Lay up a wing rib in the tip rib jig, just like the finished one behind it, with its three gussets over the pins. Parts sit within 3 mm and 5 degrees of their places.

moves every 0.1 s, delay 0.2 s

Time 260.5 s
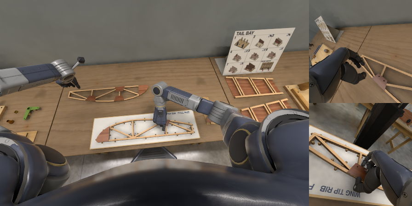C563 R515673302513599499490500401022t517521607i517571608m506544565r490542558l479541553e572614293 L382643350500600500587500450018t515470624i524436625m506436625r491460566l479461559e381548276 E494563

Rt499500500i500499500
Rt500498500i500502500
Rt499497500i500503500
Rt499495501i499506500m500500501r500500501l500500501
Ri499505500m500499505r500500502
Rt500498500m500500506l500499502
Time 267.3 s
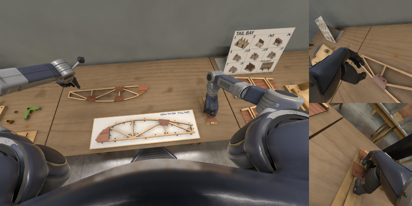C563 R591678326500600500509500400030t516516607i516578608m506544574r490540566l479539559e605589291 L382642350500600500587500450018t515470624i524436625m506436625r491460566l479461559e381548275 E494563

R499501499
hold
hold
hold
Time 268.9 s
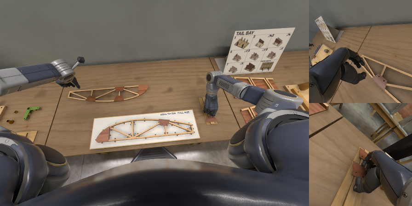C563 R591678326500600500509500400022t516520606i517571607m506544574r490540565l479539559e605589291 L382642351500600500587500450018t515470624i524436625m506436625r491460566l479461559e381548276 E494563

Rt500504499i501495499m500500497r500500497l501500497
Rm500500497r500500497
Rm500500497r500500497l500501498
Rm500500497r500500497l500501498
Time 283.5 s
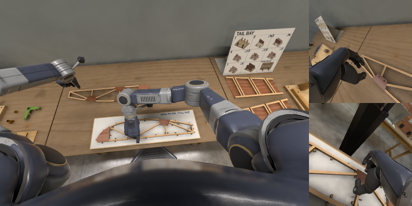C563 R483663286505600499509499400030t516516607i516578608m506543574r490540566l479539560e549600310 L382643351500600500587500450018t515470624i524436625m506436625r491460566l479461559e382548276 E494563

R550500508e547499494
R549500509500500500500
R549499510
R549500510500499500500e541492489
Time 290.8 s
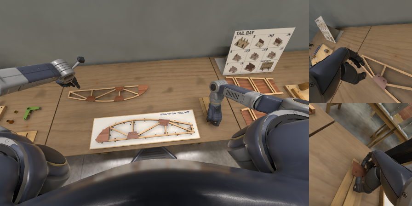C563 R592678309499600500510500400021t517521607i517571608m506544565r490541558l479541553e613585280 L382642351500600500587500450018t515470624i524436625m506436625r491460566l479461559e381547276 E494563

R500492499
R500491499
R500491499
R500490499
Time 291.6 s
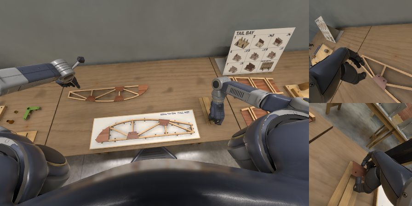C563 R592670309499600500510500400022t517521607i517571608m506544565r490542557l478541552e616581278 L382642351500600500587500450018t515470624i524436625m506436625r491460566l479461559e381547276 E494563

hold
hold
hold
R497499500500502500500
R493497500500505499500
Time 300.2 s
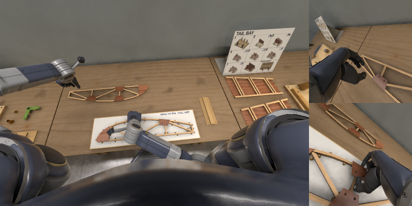C563 R466672303492600501487498599022t517521607i517571608m506544565r490542557l478541552e545631241 L382643351500600500587500450018t515470624i524436625m506436625r491460566l479461559e382548276 E494563

R502501499
R502501499500499500500
R501501499
R500502498
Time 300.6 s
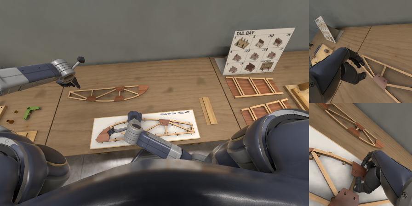C563 R467672302493600501487498599022t517521607i517571608m506544565r490542557l478541552e546631242 L382643351500600500587500450018t515470624i524436625m506436625r491460566l479461559e382548276 E494563

hold
hold
R501500499
hold
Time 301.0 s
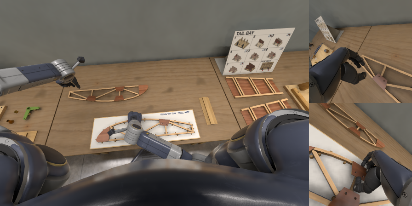C563 R467673302493600501486498599022t517521607i517571608m506544565r490542557l478541552e546631241 L382643351500600500587500450018t515470624i524436625m506436625r491460566l479461559e382548276 E494563

hold
hold
Rt500502500i500497499
Rt500499500i500499500
Rt500498500i500502500
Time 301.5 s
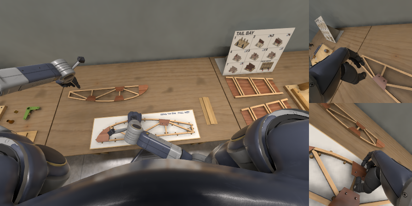C563 R467673302493600501486498599022t517521607i517571608m506544565r490542557l478541552e546631241 L382643351500600500587500450018t515470624i524436625m506436625r491460566l479461559e382548276 E494563

Rt500497500i500503500
Rt499496500i499505500r500500501
Rt499496500i499506500m500499505r500500502l500500502
Rm500499507r501497504l500500503
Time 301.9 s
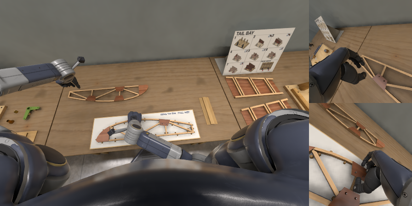C563 R467673302493600501486498599025t517519607i517573608m506544565r490542557l478541552e546631241 L382643351500600500587500450018t515470624i524436625m506436625r491460566l479461559e382548276 E494563

Rt500499500m500499507r500499505l500499503
Rm500500504r500500504l500500503
Rm500500503r500501503l501498503
Rr500500502l501498503
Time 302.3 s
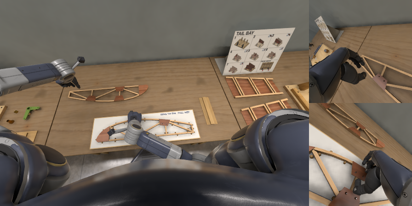C563 R467673302493600501486498599030t516516607i516578608m506543572r490540562l478541555e546631241 L382643351500600500587500450018t515470624i524436625m506436625r491460566l479461559e382548276 E494563

Rr500500502
Rl500500501
R501497499r500500501l500500501
R501491499
R502481499
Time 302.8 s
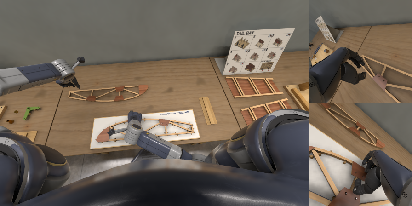C563 R467673302493600501486498599030t516516607i516578608m506543574r490540565l479539559e546631241 L382643351500600500587500450018t515470624i524436625m506436625r491460566l479461559e382548276 E494563

R504471499
R514469503500499500500
R529476511500497499500
R540484516500495499500
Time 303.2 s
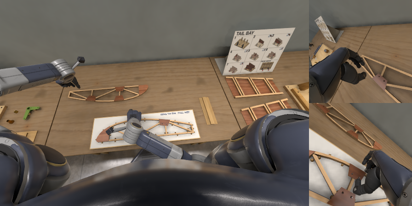C563 R468663302492600501486498599030t516516607i516578608m506543574r490540566l479539560e546631241 L382643351500600500587500450018t515470624i524436625m506436625r491460566l479461559e382548276 E494563

R545490517500494500500
R547492519500494499500e555492535
R547492522500494499500
R546492521500495499500e548484518
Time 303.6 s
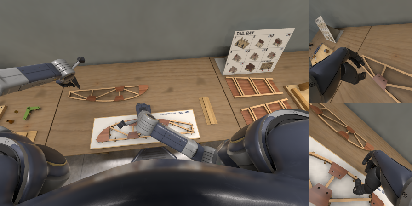C563 R485657310493600501478498598030t516516607i516578608m506543574r490540566l479539560e567629255 L382643351500600500587500450018t515470624i524436625m506436625r491460566l479461559e382548276 E494563

R546492518500495499500
R546493516500494499500
R547493516500494499500
R547493518500495499500
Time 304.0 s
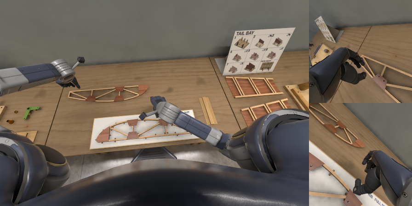C563 R505654319495600500470498595030t516516607i516578608m506543574r490540566l479539560e589620261 L382643351500600500587500450018t515470624i524436625m506436625r491460566l479461559e381548276 E494563

R546493519500495499500
R544493519500494500500
R544493519500494500500
R545493518500495499500
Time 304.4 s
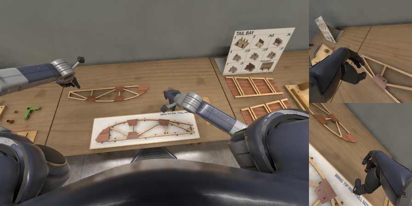C563 R525651327497600500462499593030t516516607i516578608m506543574r490540566l479539560e606606260 L382643351500600500587500450018t515470624i524436625m506436625r491460566l479461559e381548276 E494563

R546493518500495499500
R547493519500494499500
R547492518500494499500
R546491518500495500500
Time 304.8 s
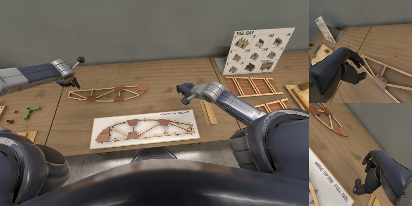C563 R546648335498600499454500589030t516516607i516578608m506543574r490540566l479539560e618590259 L382643351500600500587500450018t515470624i524436625m506436625r491460566l479461559e381548276 E494563

R545492518501495500500
R542492517501495499500
R538493514500495499500
R530495510500496500500
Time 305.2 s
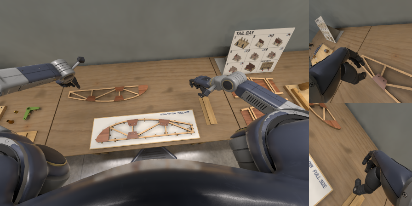C563 R566644344499600500447499585030t516516607i516578608m506543574r490540566l479539560e623577258 L382642351500600500587500450018t515470624i524436625m506436625r491460566l479461559e381548276 E494563

R519496506500497500500
R509497503
hold
hold
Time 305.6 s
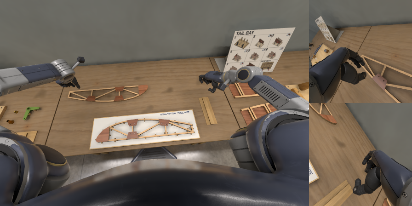C563 R577642348499600500442500582030t516516607i516578608m506543574r490540566l479539560e623577258 L382642351500600500587500450018t515470624i524436625m506436625r491460566l479461559e381548276 E494563

hold
hold
hold
R500500498
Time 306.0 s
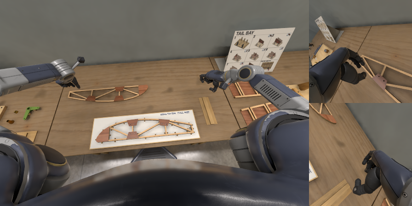C563 R577642348500600500442500582030t516516607i516578608m506543574r490540566l479539560e623577258 L382642351500600500587500450018t515470624i524436625m506436625r491460566l479461559e381548276 E494563

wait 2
R499500499
hold
Rt499497504i499504506 Lt500504500i500496500m500496500
Rt499492512i499511517 Lt500513500i500488500m500487500
Rt500484516i500519515 Lt500520500i500480500m500480500
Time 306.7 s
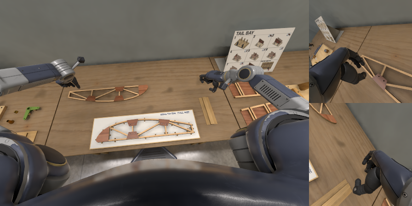C563 R577642348500600500442500582031t516515607i516579608m506543574r490540566l479539560e623577258 L382642351500600500587500450019t515470624i524436625m506436625r491460566l479461559e381548276 E494563

Rt501477511i501517508 Lt500525500i500476500m500476500
Rt500483504 Lt500526500i500475500m500475500
Rt500490499i500507499 Lt501520499i500482500m500478500
Rt499496499 Lt501513498
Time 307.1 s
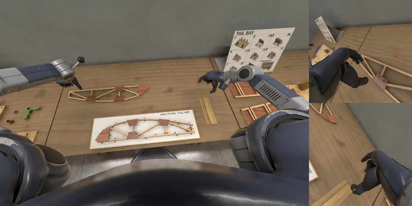C563 R577642348500600500442500582063t516494624i515601625m506543574r490540566l479539560e623577258 L382642351500600500587500450068t514494625i524411626m506411625r491460566l479461559e381548276 E494563

Li500495499
Lt500503499i500497499
hold
hold
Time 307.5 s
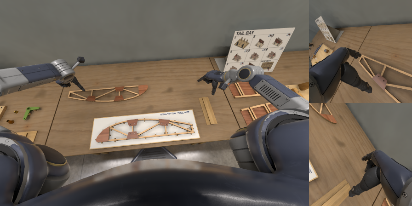C563 R577642348500600500442500582071t515487623i515604624m506543574r490540566l479539560e623577258 L382642351500600500587500450096t515511623i524396625m506394625r491460566l479461559e381548276 E494563

hold
hold
hold
hold
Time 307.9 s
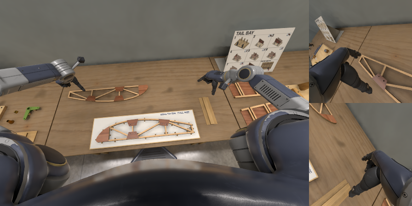C563 R577642348500600500442500582071t515487623i515604624m506543574r490540566l479539560e623577258 L382642351500600500587500450096t515512623i524395625m506394625r491460566l479461559e381548276 E494563

hold
hold
hold
hold
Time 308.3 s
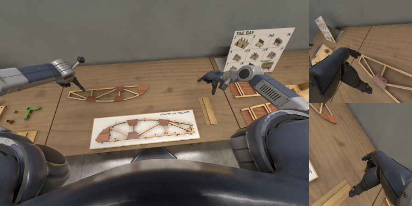C563 R577642348500600500442500582071t515487623i515604624m506543574r490540566l479539560e623577258 L382642351500600500587500450096t515512623i524395625m506394625r491460566l479461559e381548276 E494563

done
